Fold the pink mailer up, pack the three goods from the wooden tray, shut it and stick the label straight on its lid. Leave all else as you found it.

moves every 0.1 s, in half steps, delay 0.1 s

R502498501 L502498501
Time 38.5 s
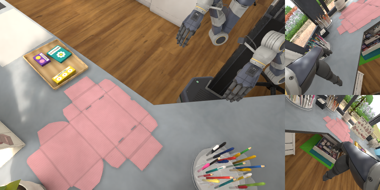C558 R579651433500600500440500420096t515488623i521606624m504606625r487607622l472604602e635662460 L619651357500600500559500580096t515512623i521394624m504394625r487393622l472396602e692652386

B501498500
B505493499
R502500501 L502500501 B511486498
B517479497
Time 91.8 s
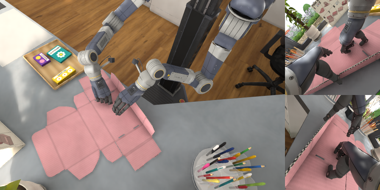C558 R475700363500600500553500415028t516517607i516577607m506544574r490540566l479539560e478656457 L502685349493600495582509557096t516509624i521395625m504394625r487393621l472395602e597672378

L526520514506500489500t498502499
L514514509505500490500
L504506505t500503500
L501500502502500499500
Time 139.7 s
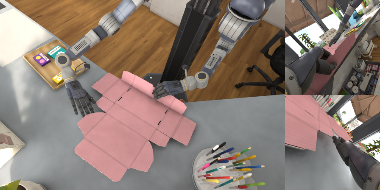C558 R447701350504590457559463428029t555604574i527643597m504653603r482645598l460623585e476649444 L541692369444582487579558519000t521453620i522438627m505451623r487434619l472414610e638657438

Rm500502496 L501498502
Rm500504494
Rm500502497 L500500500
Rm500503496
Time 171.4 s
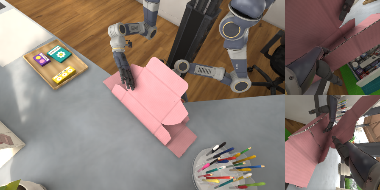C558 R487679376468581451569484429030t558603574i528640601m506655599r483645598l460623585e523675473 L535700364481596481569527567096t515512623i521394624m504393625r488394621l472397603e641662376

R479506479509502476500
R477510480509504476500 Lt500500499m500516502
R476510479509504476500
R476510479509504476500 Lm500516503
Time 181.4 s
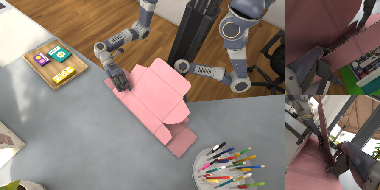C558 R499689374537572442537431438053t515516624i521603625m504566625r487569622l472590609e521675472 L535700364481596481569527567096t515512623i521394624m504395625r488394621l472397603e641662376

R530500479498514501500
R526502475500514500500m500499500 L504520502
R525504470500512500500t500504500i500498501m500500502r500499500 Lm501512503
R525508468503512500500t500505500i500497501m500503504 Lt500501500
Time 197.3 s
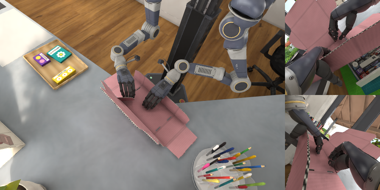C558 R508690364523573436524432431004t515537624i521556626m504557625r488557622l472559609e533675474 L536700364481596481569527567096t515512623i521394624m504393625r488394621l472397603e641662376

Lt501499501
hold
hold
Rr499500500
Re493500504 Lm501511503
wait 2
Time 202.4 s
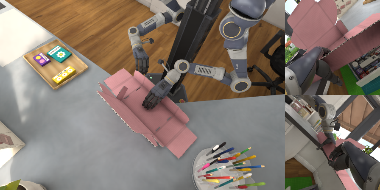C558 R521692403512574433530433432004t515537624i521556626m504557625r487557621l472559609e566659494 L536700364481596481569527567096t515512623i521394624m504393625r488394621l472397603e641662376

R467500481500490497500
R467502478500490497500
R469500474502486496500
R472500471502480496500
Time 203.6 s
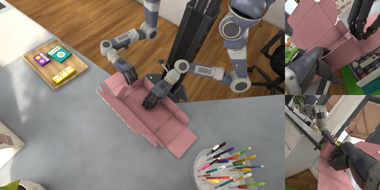C558 R512692385550572452553431450004t515537624i521556626m504556625r487557622l472559609e527675469 L535700364481596481569527568096t515512623i521394624m504394625r488394621l472397603e641662376

R520496474500480500500
R523498477501484502500
R527498479501486502500m499501501
R527498482501486502500
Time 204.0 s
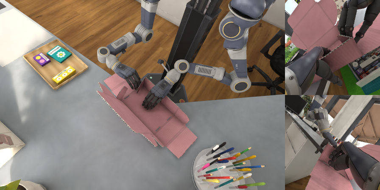C558 R516691380555573459558431457003t515537624i521555625m504556625r487557622l472559609e522675464 L535700364481596481569527568096t515512623i521394624m504394625r488394621l472397603e641662376

R518498490501492502500
hold
Ri501503500m501500499 Lm501512503
hold
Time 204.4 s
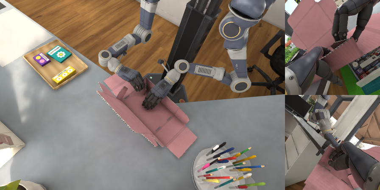C558 R520691379557573463561432459003t515537624i521555625m504556626r487557622l472559609e521674463 L535700364481596481569527567096t515512623i521394624m504394625r488394621l472397603e641662376

Ri501503501
Ri500503501
Ri500503501
hold
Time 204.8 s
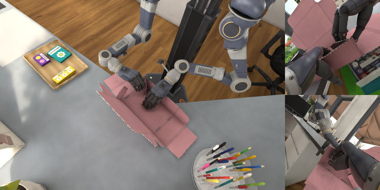C558 R520691379557573462561432459004t515537624i521557625m504557625r487557622l472559609e521674463 L535700364481596481569527567096t515512623i521394624m504394625r488394621l472397603e641662376

Ri500502501
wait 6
R502500499 Lm502512502
Re508502493
Re514502488
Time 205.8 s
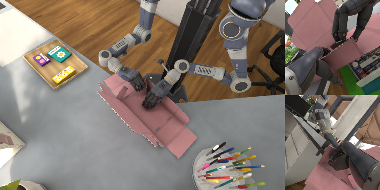C558 R520691379556573462561432459004t515537624i521557626m504557625r487557622l472559609e522675462 L535700364481596481569527567096t515512623i521394624m504394625r488394621l472397603e641662376

Ri500501500e512500487
Re512498487
hold
Ri500501501e512500487 Lm501511503
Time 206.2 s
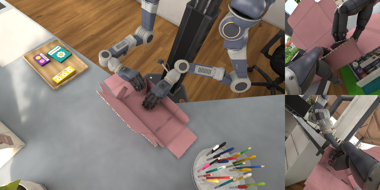C558 R520691379557573462561432459004t515537624i521557625m504557625r487557622l472559609e524674460 L535700364481596481569527567096t515512623i521394624m504394625r488394621l472397603e641662376

Re515498481
Re515498481
Re514498482
Ri500501500e514496482
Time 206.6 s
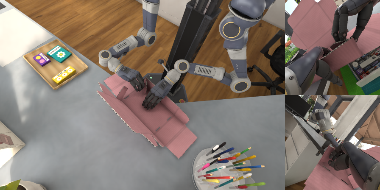C558 R520691379557573462561432459004t515537624i521556626m504557625r487557622l472559609e528674456 L535700364481596481569527567096t515512623i521394624m504394625r488394621l472397603e641662376

Re515496481
Re516496478
Re517494474
R495498504t500495500i500506500m500505500r500505500l500505500e517494480
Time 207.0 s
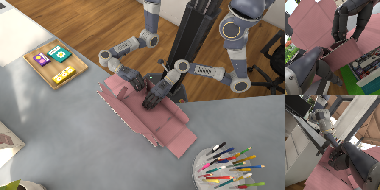C558 R520691379557573462561432459004t515537624i521556625m504557625r487557622l472559609e532673452 L535700364481596481569527567096t515512623i521394624m504394625r488394621l472397603e641662376

R480482520501510502500t500487500i500514500m500512500r500511499l500510500 Lm502511502
R462466536501520502500t500479501i500526499m500520501r500515500l499518500
R459464547500524500500t500475500i499533497m500523500r500525500l499523500
R460468548499522498500t500473500i499536496m500524501r500523501l497526497
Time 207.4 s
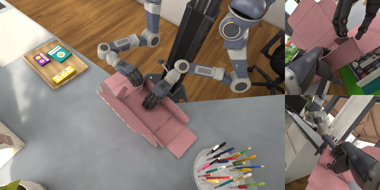C558 R513685385551574456556433451046t515518625i521581625m504576626r487574622l471578610e533674458 L535700364481596481569527567096t515512623i521394624m504394625r488394621l472397603e641662376

R461474550499520498500t500473499i499540492m500525500r500528500l500522495
R460482554497518497500t500479499i501516500m500522500r500520499l502516494 L503518500t500501500
R460490557497516497500t500488498i501499503 L504504502
R458492558497514497500i501491504m500507499r500508499l501505497 L503490500
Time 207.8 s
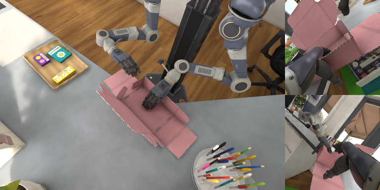C558 R503680399544572447546431445096t515489623i521608623m504605626r487603622l472602604e532675468 L536700364483597482569525568096t515513623i521394624m505395626r488394621l472397603e641662376

R462498560496514495500i500495502 L503480500m500511502
R466504559496514495500r500503500 L504478499
R474510547495508497500 L507484496t500499500m499496499
R484514530495504497500 L509490495m499491498
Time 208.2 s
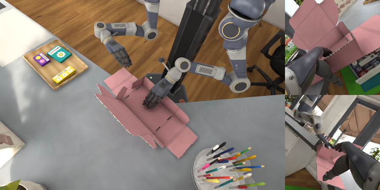C558 R495681410542569441540427444096t515488623i521606624m504607625r487607621l472604602e532675472 L537696363484597484570523568096t515513623i521394624m505401627r488394621l472397603e641663377

R489516521496504495500 L509496492m499491498
R489516521497502497500 L508498493m499494499
R488518526495502497500e495500510 L509498495
R479524537492506497500e481496572 L512498489
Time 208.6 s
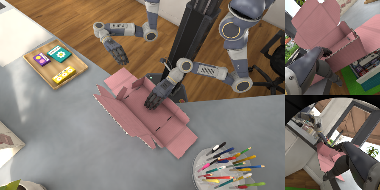C558 R493685414543565437536424446096t515488623i521606624m504607625r487607621l472604602e532675472 L539696361484597484570522568096t515512623i521394624m504394625r488394621l472397603e643661376

R469532549490506495500e467490598 L515500484
R464536553489508494500e462484584 L517504483
R467544548488508492500e466482570 L515510481
R481554536488508492500e468482555 L511514485
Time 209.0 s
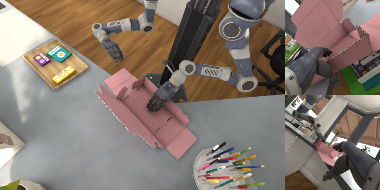C558 R485694425542557429528418451096t515488623i521606624m504607625r487607621l472604602e524672491 L542697357484597484570522568096t515512623i521394624m504394625r488394621l472397603e647658375

R493562522488508492500e471484539 L508516493
R501568507486508493500e467488523 L504518499
R509572498486506493500 L501518502
R513570491489506494500 L503516503
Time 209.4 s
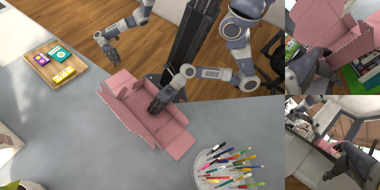C558 R486709426541546421521411459096t515488623i521606624m504607625r487607621l472604602e517670496 L542700357484597484570523568096t515512623i521394624m503392625r488394621l472397603e648657375

R517564485489506494500 L504518502
R522552473492506497500 L502520499
R527538461493504498500 L503520497m501503501
R536524450496502498500 Li500501501m501504502
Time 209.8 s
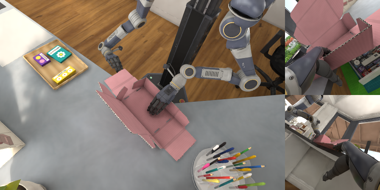C558 R491719419540539417517408465096t515488623i521606624m504607625r487607621l472604602e512671489 L542701357482597482569526567096t515512623i521393623m504390624r488394621l472397603e649657375

R540512449 L503518497t500501500i500502501
R525504468 Lm501506503
R506502489 Lt501500500i500502501m501507503
L502518499t500499500
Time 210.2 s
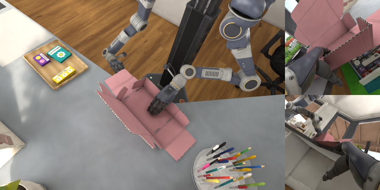C558 R496720413539539417516408464096t515488623i521606624m504607625r487607621l472604602e515672486 L542701357482597481569526567096t515513623i521394624m504391624r488394621l472397603e649657375

Lm501508502
Li499502500m501508502
Lt500501500
Lm501508503
Li499499500m501509503
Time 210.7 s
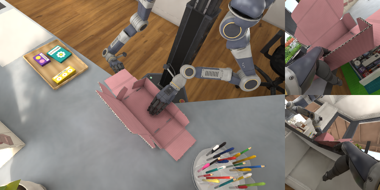C558 R495720413539539417516408464096t515488623i521606624m504607625r487607621l472604602e515672486 L542701357481596481569526567096t515512623i521396625m504392625r488394621l472397603e649657375

hold
hold
Li500499499
Li500498499m502510502
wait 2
Li500497499
Lm501510503
Li500496499m501511503
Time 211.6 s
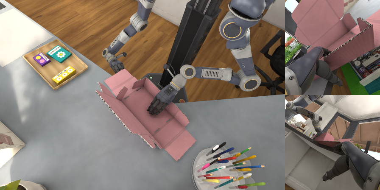C558 R495720413539539417516408464096t515488623i521606624m504607625r487607621l472604602e515672486 L542700357481596481569527567096t515513623i521395624m504392625r488394621l472397603e649657375

hold
Li500499500
Li500501500m501512502
Li500502501
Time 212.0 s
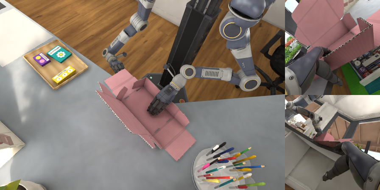C558 R495720413539539417516408464096t515488623i521606624m504607625r487607621l472604602e515672486 L542700357481596481569527567096t515513623i521394624m504392625r488394621l472397603e649657375

hold
Lm501512502
hold
Li500499500m501513503
hold
Lt500499500
hold
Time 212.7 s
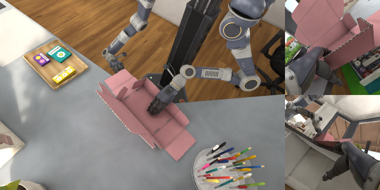C558 R495720413539539417516408464096t515488623i521606624m504607625r487607621l472604602e515672486 L542700356481596481569527567096t515512623i521394624m504392625r488394621l472397603e649657375

hold
Lt500501500m501514503
hold
hold
hold
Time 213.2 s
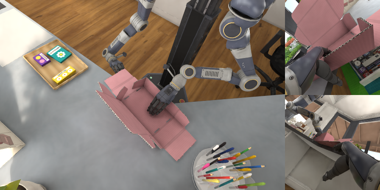C558 R495720413539539417516408464096t515488623i521606624m504607625r487607621l472604602e515672486 L542700356481596481569527567096t515513623i521394624m504393625r488394621l472397603e649657375

Lm501514502
Lm501515502
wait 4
Lt500499500
hold
hold
Lt500501500m501515503
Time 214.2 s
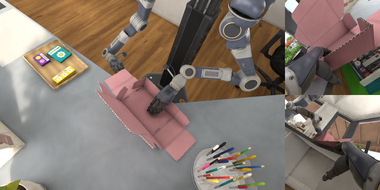C558 R495720413539539417516408464096t515488623i521606624m504607625r487607621l472604602e515672486 L542700356481596481569527567096t515512623i521394624m504393625r488394621l472397603e649657375

hold
R502494499
R502478499500502500500
R502462499
R500454497e543504500 Lm500516502
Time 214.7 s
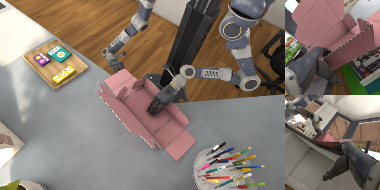C558 R496716413538539416516408464096t515488623i521606624m504607625r487607621l472604602e522673486 L542700356481596481569527567096t515513623i521394624m504393625r488394621l472397603e649657375

R500454497497500500500
R503456495497498500500
R505458490499496498500
R507458486499494498500 Lm501516503
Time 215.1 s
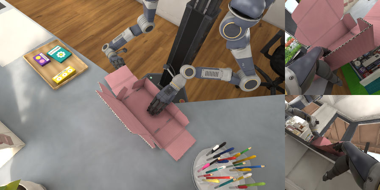C558 R496706412539539416517408465096t515488623i521606624m504606625r487607621l472604602e528673486 L542700356481596481569527567096t515512623i521394624m504393625r488394621l472397603e649657375

R507460483500494500500
R505460482501494502500m499501500
R505460482503494500500
R506462479504494502500
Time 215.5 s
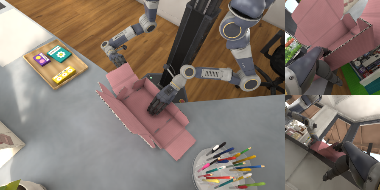C558 R497697409543539419519408465096t515488623i521605625m504606625r487607621l472604602e529673488 L542700356481596481569527567096t515512623i521394624m504393625r488394621l472397603e649657375

R504464475505492503500e494500502
R506464471505492503500
R508466469508492503500i500503499 Lm501517502
R506468468511490506500
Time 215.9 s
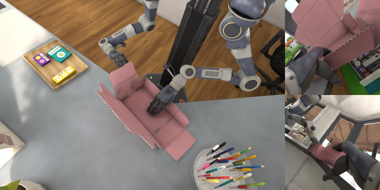C558 R499689402547545424524411462096t515488623i521605625m503606625r487607621l472604602e528673487 L542700356481596481569527567096t515512623i521394624m504393625r488394621l472397603e649657375

R505470463512490508500e493506471
R504472462512490508500e483504480
R504474462514490509500e466500498
R505476461515490511500
